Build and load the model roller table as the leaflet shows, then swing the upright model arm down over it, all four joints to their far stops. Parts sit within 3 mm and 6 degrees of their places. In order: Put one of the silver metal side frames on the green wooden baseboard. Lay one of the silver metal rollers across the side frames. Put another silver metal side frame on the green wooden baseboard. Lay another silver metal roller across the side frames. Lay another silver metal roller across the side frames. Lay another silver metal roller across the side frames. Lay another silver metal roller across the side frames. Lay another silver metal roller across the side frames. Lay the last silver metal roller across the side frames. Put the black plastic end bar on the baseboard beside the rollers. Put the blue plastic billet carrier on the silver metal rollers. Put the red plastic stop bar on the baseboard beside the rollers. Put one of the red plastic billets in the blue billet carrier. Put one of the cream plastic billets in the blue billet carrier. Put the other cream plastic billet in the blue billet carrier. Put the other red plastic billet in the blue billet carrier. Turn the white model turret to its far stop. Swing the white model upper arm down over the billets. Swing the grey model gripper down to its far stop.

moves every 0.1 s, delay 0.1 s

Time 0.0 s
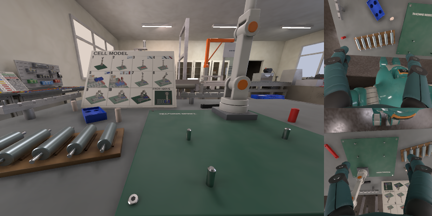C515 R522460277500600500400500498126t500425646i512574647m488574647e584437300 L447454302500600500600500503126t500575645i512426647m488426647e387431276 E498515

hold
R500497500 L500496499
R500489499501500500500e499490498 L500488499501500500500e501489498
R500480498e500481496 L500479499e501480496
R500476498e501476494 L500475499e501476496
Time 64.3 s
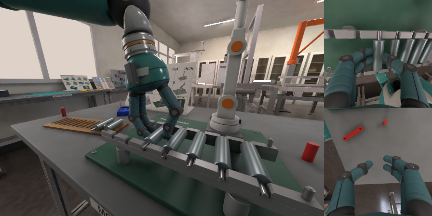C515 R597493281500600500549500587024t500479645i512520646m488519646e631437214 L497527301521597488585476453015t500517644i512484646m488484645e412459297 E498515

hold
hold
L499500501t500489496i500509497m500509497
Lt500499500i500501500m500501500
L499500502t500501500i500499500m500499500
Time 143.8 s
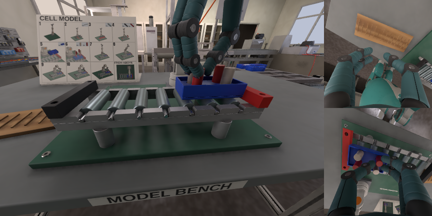C530 R514507294495600498410494456014t500484646i512516646m488515646e592451292 L401487285500600500580500559024t500521645i512480647m488480646e362441223 E503530

R494481501499516499500i500501500
R492476501499522499500t500496500i500503500m500504500e491481500
R490472502500528499500t500488500i500512500m500512500e490476499
R489469502500531499500t500480500i500520500m500520500e487475499
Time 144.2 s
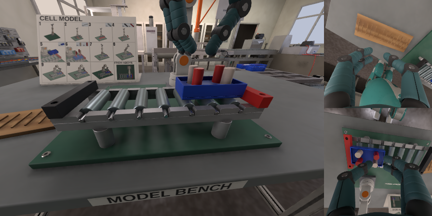C530 R512499295496600498403495477025t500478646i512521646m488520646e589445292 L401487285500600500580500560024t500521645i512480647m488480646e362441223 E503530

R487468502499532499500t500475500i500525500m500526500e485475498
R485469502499532499500t500478500i500522500m500523500
R481473503499532499500i500515500
R476476504500532499500
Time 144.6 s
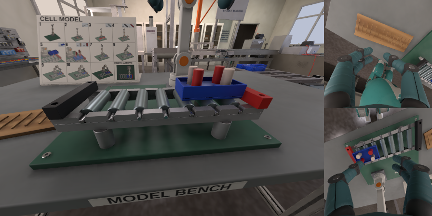C530 R506485296497600499403497524074t500454646i512544647m488545647e583435292 L401488285499600500580500559024t500521645i512480647m488480646e362441223 E503530

R471484504500532499500
R467491504500532499500
R466497504500532499500e465487500
R467500505500532499500e467488498
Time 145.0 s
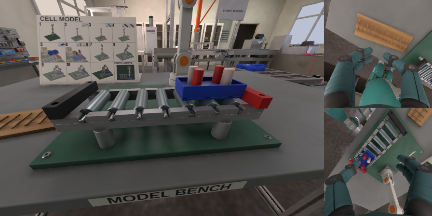C530 R494478298498600500425499567088t500447646i512552647m488552646e569427292 L401488285499600500580500560024t500521645i512480647m488480646e362441223 E503530

R468503505500531500500e466491498
R470506505500529500500
R476506504500523500500
R483507502500516500500
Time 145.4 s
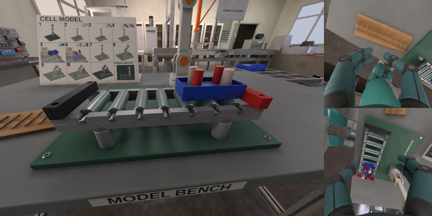C530 R480479300500600500463500593088t500447646i512552647m488552646e555424292 L401488285499600500580500560024t500521645i512480647m488480646e362441223 E503530

R491504501500508500500
hold
hold
hold
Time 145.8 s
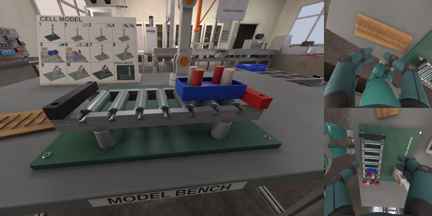C530 R476481301500600499477501597088t500447646i512552647m488552646e550424292 L401488285500600500580500559024t500521645i512480647m488480646e362441223 E503530

B500499500
B500495500
B500489500
B501484500
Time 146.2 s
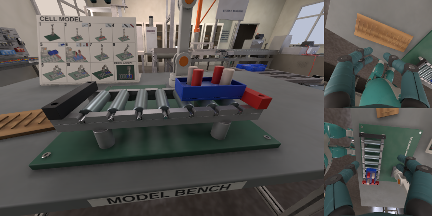C530 R476481301500600500477501597088t500447646i512552647m488552646e550424292 L401488285500600500580500559024t500521645i512480647m488480646e362441223 E503530

B501479499
B501475499
B501471499
B501468499
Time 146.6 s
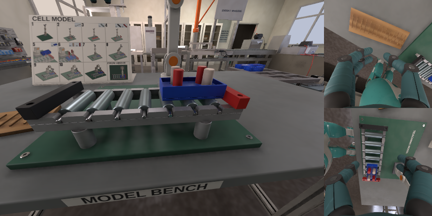C530 R476481301500600500477501597088t500447646i512552647m488552646e550424292 L401488285500600500580500560024t500521645i512480647m488480646e362441223 E503530

B501465499
B501464499
B501464499
B501464499
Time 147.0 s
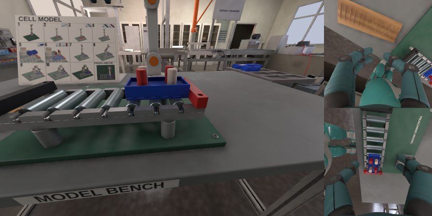C530 R476481301500600500477500597088t500447646i512552647m488552646e550424292 L401488285500600500580500560024t500521645i512480647m488480646e362441223 E503530

B502465499
B502467499
B501470499
B501473499
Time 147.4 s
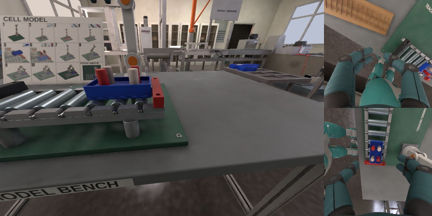C530 R476481301500600500477500597088t500447646i512552647m488552646e550424292 L401488285499600500580500559024t500521645i512480647m488480646e362441223 E503530

B501477499
B500482499
B500488500
B500493500
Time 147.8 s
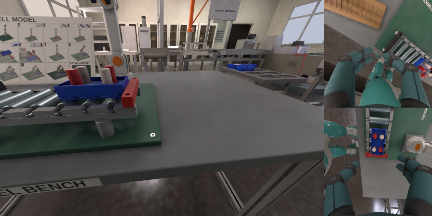C530 R476481301500600500477500597088t500447646i512552647m488552646e550424292 L401488285499600500580501559024t500521645i512480647m488480646e362441223 E503530

hold
R499500500
hold
hold
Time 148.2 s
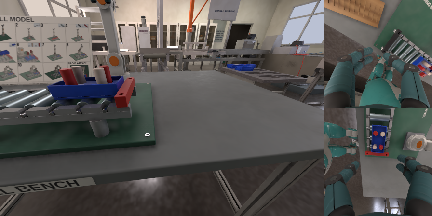C530 R476481301500600500477500597088t500447646i512552647m488552646e550424292 L401488285499600500580500559024t500521645i512480647m488480646e362441223 E503530

hold
R500498501505505501500
R499495503511511502500
R498493504515514503500
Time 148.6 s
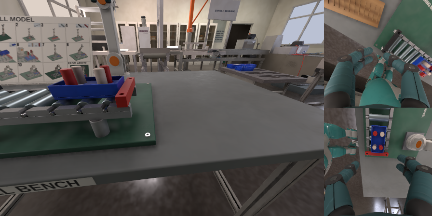C530 R476481301500600502480498598088t500447646i512552647m488552646e550423291 L401488285500600500580500559024t500521645i512480647m488480646e362441223 E503530

R497491504516515504500
R497488508518516506500
R496484512519517507500
R495481514520518509500
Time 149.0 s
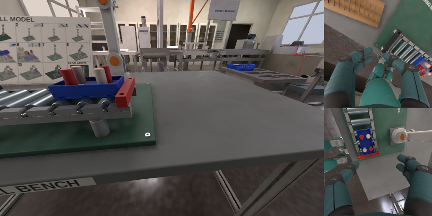C530 R475477304497596527503473596088t500447646i512552647m488552646e551415287 L401488285500600500580500560024t500521645i512480647m488480646e362441223 E503530

R494479515521518511500e497484488
R493477517521518514500e496493494
R493475520522518515500e496501500
R493475521522517517500e495502501
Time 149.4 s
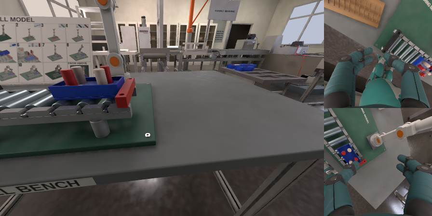C530 R472467311494583556534449579088t500447646i512552647m488552646e550409282 L401488285500600500580500560024t500521645i512480647m488480646e362441223 E503530

R492475521522516519500e494504503
R492475520522514521500e493511507
R492476520523513522500e492514509
R492477521522511522500e492516510
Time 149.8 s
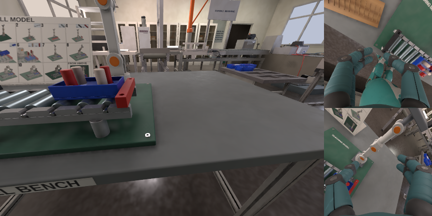C530 R469455321491558581565442549088t500447646i512552647m488552646e548412284 L401488285500600500580500559024t500521645i512480647m488480646e362441223 E503530

R493477520522509523500e492517510
R494481517521507523500e493523513
R495483514521505523500e495529516
R496487512520503522500e494542520
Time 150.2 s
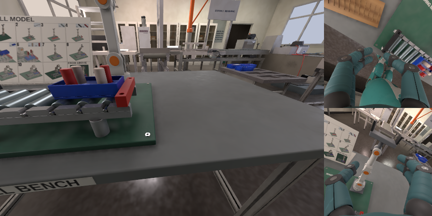C530 R466445330489525596588457521088t500447646i512552647m488552646e544419288 L401488285500600500580500559024t500521645i512480647m488480646e362441223 E503530

R497491510518502521500e495556523
R498495507517500519500e495558519 Le500500500
R498497505516499518500e497555514
R499499504515499516500e497550509
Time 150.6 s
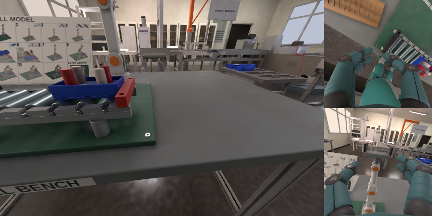C530 R464439334489495599598483510088t500447646i512552647m488552646e542440297 L401488285500600500580500560024t500521645i512480647m488480646e362441223 E503530

R500500504513499513500e499545506
R500500502508499507500e500527503
hold
hold
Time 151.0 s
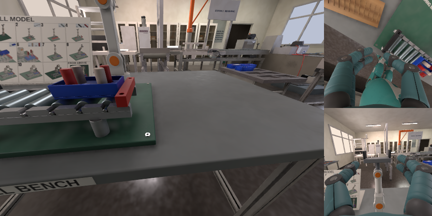C530 R464438335490477597599500510088t500447646i512552647m488552646e541457300 L401488285500600500580500559024t500521645i512480647m488480646e362441223 E503530

R499501500500500500500
hold
hold
hold
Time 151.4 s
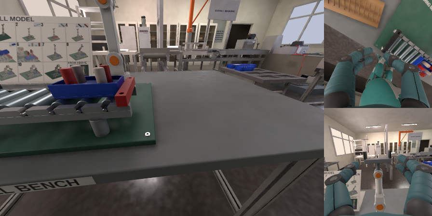C530 R464438335490476597599500510088t500447646i512552647m488552646e541457300 L401487285500600500580500560024t500521645i512480647m488480646e362441223 E503530

R499498509e501507500
R498496518e503513501
R498496522e500516500
R498497519t500506500i500496500m500495500e500516500
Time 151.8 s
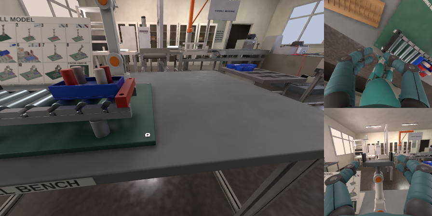C530 R463437340490476597599500510088t500447646i512552647m488552646e541460300 L401488285500600500580500560024t500521645i512480647m488480646e362441223 E503530

R498497511t500507500i500490500e500512500
R499500504i500490500m500495500e499510500
R499500501t500502500i500495500m500495500e499509499
R500499501t500496500i500497500m500495500e499509499
